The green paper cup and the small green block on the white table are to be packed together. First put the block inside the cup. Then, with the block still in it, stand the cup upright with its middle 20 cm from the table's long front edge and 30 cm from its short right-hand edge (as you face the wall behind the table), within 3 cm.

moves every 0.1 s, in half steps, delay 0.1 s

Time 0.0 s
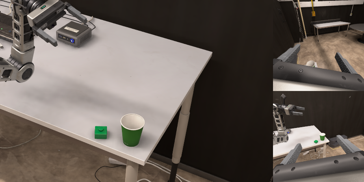C537 R419667429570513570571481432110e367719352 L463650517576517437435529430110e410712556

hold
L505512498499496502500
L513532494500492506500
L523554490500486511500
L530572488498478516500
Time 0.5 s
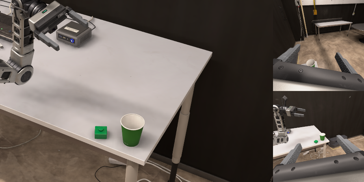C537 R419667429570513570571481432110e367719352 L465655516578519441438527427110e409714555

L533580487496474520500
L532578489496472520500
L529576492498472521500
L526574493497472523493
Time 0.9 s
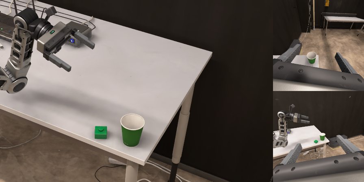C537 R419667429570514570571481432110e367719352 L472672513585530456450517415110e404722552

L526572493497470523500
L524570494498470521491
L521570495498472521500
L521570495496472522494
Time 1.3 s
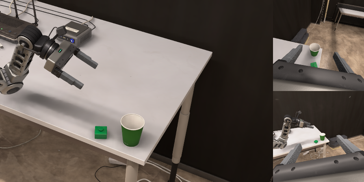C537 R419667429570513570571481432110e367719352 L478688512587543475468508406097e400724552

L521572495496472522500
L521574495498472521493
L519578495498470521500
L519584497497470523494
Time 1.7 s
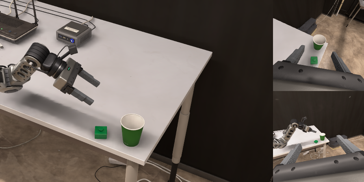C537 R419667429570513570571481432110e367719352 L482704511582557492489503401084e401723552

L520590497498474521500
L520592499497478518500
L516582498497484512500
L510564497
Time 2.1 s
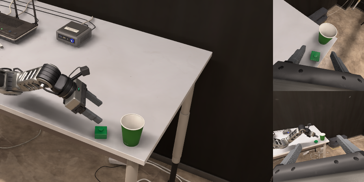C537 R419667429570514570571481432110e367719352 L487723510573568506508500400078e403725549

L504538500
L502514501
hold
hold
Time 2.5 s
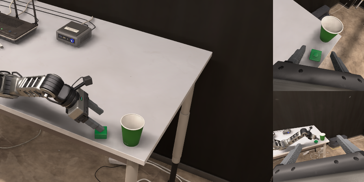C537 R419667429570513570571481432110e367719352 L488730510572569507509500400078e400728548

L500502500500500500473
L502512501
L504526501500500500478
L505532504
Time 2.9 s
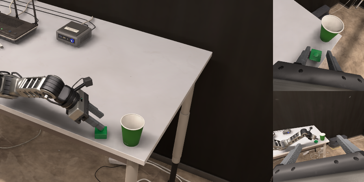C537 R419667429570513570571481432110e367719352 L488732510572569507509500400038e400728548

L505530504
L504526501
L502518501
L501510503
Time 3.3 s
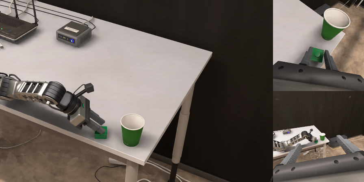C537 R419667429570513570571481432110e367719352 L489738511572569507509500400036e397729548

hold
L500500500
L500500500499500502475
hold
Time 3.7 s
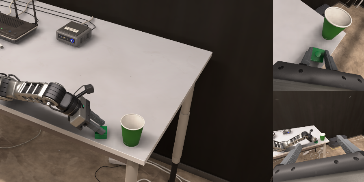C537 R419667429570513570571481432110e367719352 L489739511572569507509500400036e396730548

L500500500
hold
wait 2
L501478498500504500500
L503452497500510500500
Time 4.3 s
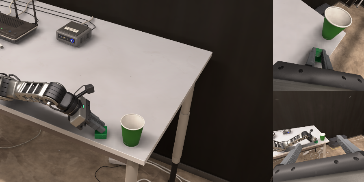C537 R419667429570513570571481432110e367719352 L489739511572569506509500400018e397730548

L509428495500518500500
L514412493500526500500
L528408490500532500500
L539418488500530500500
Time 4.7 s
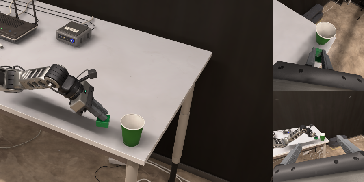C537 R419667429570513570571481432110e367719352 L491725510572569497496500400018e403723551

L545440490500524500500
L542464491498516499500
L526484495
hold
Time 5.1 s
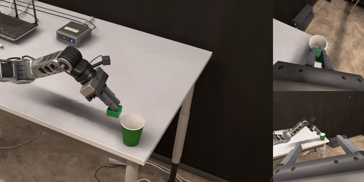C537 R419667429570513570571481432110e367719352 L501711508570569484478500403018e413713552

L500500500501500498500
hold
L503502499
L512500496
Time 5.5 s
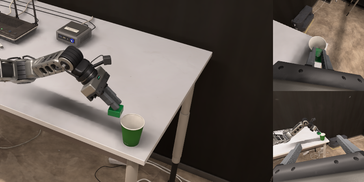C537 R419667429570513570571481432110e367719352 L501711508571569484477500403018e414713552

L526498495
L542496493
L551496490
L549502489
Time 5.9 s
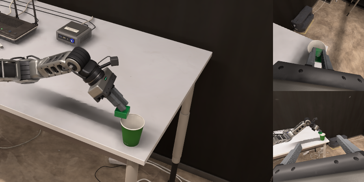C537 R419667429570513570571481432110e367719352 L508710506571569484478500403018e418711550

L540514490
L526524495
L512528498
L503532499
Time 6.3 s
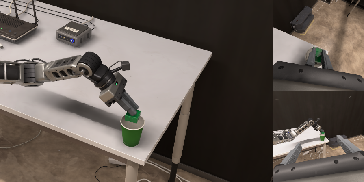C537 R419667429570513570571481432110e367719352 L516714505571569484478500403018e423711546

L500532500e491518496
L500532500
L500532500
L500530500
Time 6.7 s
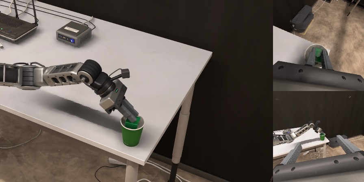C537 R419667429570514570571481432110e367719352 L516721505571569484478500403018e421715545

L500528500
L500516500
hold
hold
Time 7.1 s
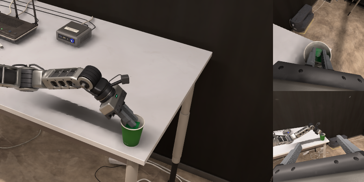C537 R419667429570513570571481432110e367719352 L516725505571569484478500403018e419717545

L500500500500500500515
L500500500500500500509
hold
hold
hold
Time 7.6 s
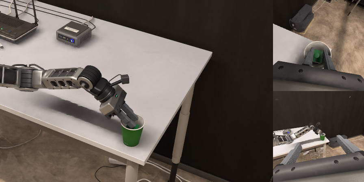C537 R419667429570513570571481432110e367719352 L516725505571569484478500403027e419716545

L497492501
L495482502501500498500
L495476502496500488500
L497476501494500476540
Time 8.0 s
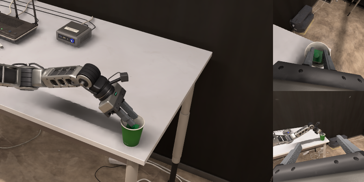C537 R419667429570513570571481432110e367719352 L515723505572567484478500403027e419716546

L498478499494500476540
L498482499497500481540
L500490500497500490540
L500496500499500497532
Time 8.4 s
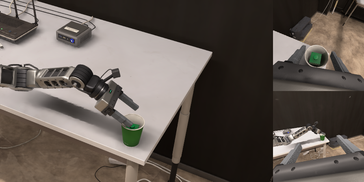C537 R419667429570513570571481432110e367719352 L514719505581555481478500403092e414719548

hold
hold
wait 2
L504520500
L509540499500500500494
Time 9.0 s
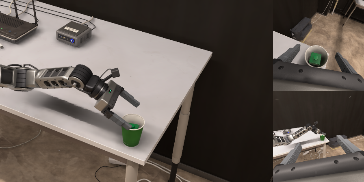C537 R419667429570513570571481432110e367719352 L515718505582555481478500403110e413719548

L512558496
L515564495500500500484
L512554496
L507540498
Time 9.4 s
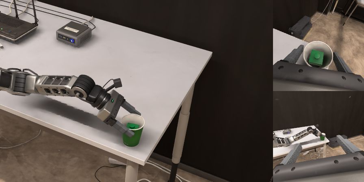C537 R419667429570513570571481432110e367719352 L517729504582555481478500403088e412723546

L504522500
hold
hold
L497498501500500500480
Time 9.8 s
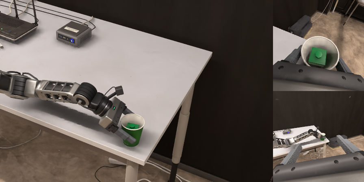C537 R419667429570513570571481432110e367719352 L519735504582555481478500403088e411725544

hold
L500500500
hold
hold
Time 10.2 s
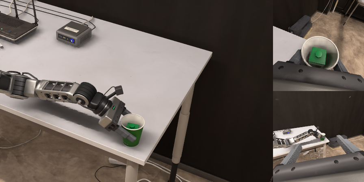C537 R419667429570513570571481432110e367719352 L518735504582554481478500403073e411725545

L500500500500500500493
L500500500500500500504
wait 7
L498484506
L493466512
L481460531500498500500
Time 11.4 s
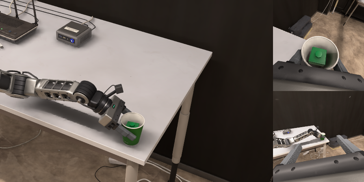C537 R419667429570513570571481432110e367719352 L518732505582554481478500403073e411724545

L467464551500494500500
L458476569500492500500
L454488579500490500500
L451496582500488500500
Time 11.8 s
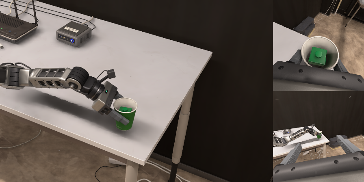C537 R419667429570513570571481432110e367719352 L512726515582554484481500402073e405720553

L450500583500488500500
L449502585500488500500
L451500586500488500500
L451500586500488500500
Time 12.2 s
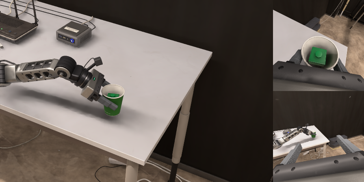C537 R419667429570513570571481432110e367719352 L500725533584554491489500401073e390722557

L450504583500488500500
L451510582502488501500
L454518579502490501500
L463530561500494500500
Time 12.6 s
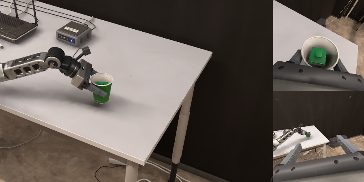C537 R419667429570513570571481432110e367719352 L488727553584554499499500400073e377725557

L476538540
L487534523500498500500
L494526509
L499516502
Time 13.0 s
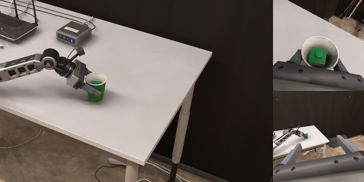C537 R419667429570513570571481432110e367719352 L484733561584554501501500400073e369726555

L500506500
hold
hold
L500502500500500500519
hold
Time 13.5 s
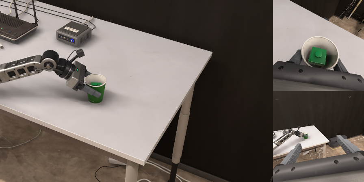C537 R419667429570513570571481432110e367719352 L483735561584554501501500400073e369727554

hold
hold
L494494500500500500518
L481482499
